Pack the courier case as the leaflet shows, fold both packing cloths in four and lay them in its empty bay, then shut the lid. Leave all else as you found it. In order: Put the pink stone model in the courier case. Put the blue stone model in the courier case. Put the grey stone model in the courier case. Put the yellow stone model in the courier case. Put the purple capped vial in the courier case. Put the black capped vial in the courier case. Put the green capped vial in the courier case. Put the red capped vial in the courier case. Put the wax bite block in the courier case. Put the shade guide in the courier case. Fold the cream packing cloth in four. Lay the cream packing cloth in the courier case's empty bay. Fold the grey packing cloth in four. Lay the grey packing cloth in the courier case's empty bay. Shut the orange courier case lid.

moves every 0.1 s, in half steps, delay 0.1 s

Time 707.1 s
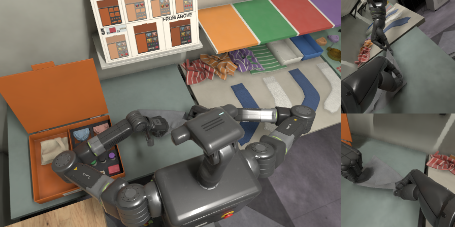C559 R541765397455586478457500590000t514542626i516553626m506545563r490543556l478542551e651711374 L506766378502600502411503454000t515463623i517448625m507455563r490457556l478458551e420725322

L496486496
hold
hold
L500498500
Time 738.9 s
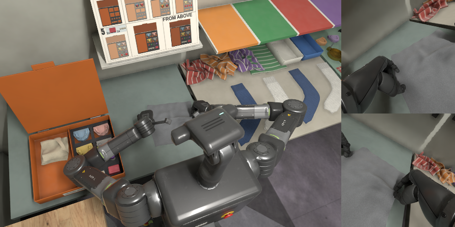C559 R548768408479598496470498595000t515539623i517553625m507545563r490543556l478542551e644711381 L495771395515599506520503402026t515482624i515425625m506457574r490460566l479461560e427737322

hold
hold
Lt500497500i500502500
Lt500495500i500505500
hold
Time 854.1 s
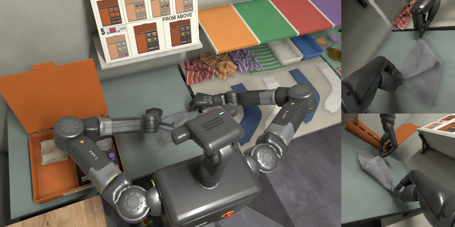C559 R546767416457590506411457512000t511542624i518549625m506545562r490543556l478542551e643688384 L502763391500600502487502401000t515461622i517447624m507455563r490457556l478458551e426692340

R493464485497516488500 L487472489
R493464485497516488500 L489474491498496500500
R493466487497516488500 L488476493
R493468489497516488500e498470496 L488476493498498500500
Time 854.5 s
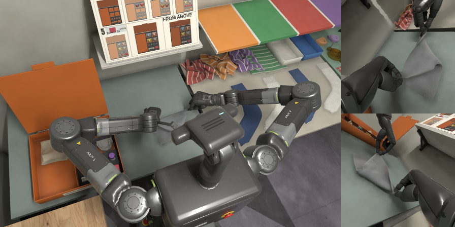C559 R545760414465593509409464522000t511542624i518549625m506545562r490543556l478542551e644682383 L499758390499600501489501401000t515461622i517447624m507455563r490457556l478458551e424689338

R493468487497516488500e500482494 L489476491
R493464484497516488500e507490490 L489474491500498500500e491480487
R493462482497518490500 L487470489500496500500e495478488
R489456481497518492500 L487460489500496500500
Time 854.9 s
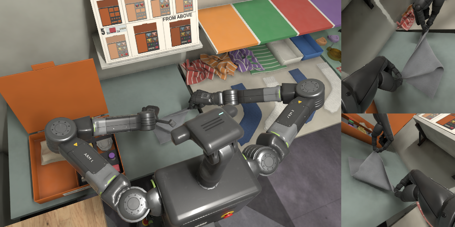C559 R544754412474596510410473534000t511542624i518550625m506545562r490543556l478542551e644677381 L497754389500600500490500401000t515461622i517447624m507455563r490457556l478458551e422686335

R489460479497520492500e502508498 L487462485498496500500
R487458481497520492500e504508500 L487462485500496500500
R489458483495518492500e498504504 L487460485500496500500
R487458483495518492500e491496509 L485460485
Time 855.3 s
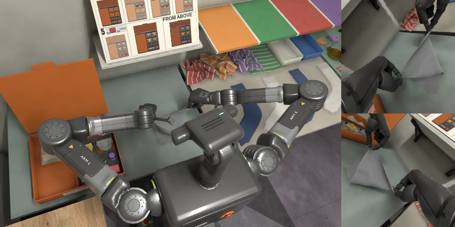C559 R542746408482598510414479547000t511542624i518550625m506545562r490543556l478542551e645678381 L494746386500600500493500400000t515461622i517447624m507455563r490457556l478458551e420680331

R487460483495518492500e485492513 L485460485500496500500
R487458481495518492500e481478513 L487460485
R489458481497520492500 L487458487500496500500
R489456481497520492500 L487460487500496502500
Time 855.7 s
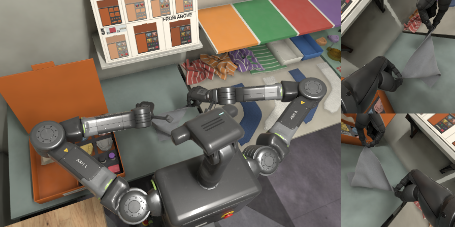C559 R540737405489599508420486559000t511542624i518550625m506545562r490543556l478542551e642676383 L492737383500600500495500400000t515461622i517447624m507455563r490457556l478458551e418676327

R489454481494516494500 L489460485500496502500
R491454481494514494500 L489456483500496500500
R493454480494514494500 L489456483500494500500e494472476
R493454480496514496500 L491454483
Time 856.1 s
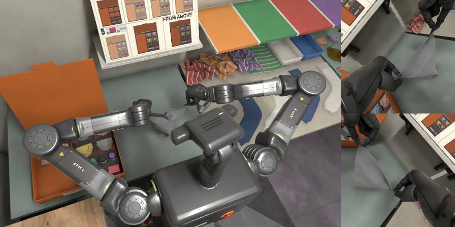C559 R538728401495600505428492569000t511542624i518551625m506545562r490543556l478542551e636668385 L489729381499600500498500400000t515461622i517447624m507455563r490457556l478458551e416671322

R491454481496514496500 L491454483498496500500
R491454481494514496500 L491456483498494500500
R493454482494514494500e476458494 L489456485500494500500
R495454484494514494500e481458491 L489456485500496500500
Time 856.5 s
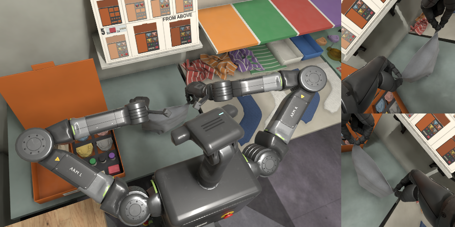C559 R537718397498600502436497576000t511542624i518550625m506545562r490543556l478542551e632660384 L487719378500600500502500400000t515461622i517447624m507455563r490457556l478458551e416666318

R497458486496510496500e487466489 L493458487500496500500
R499462490498508500500 L497462490
R501464492500506500500 L499462492500496500500
R501466492500506500500 L498462494
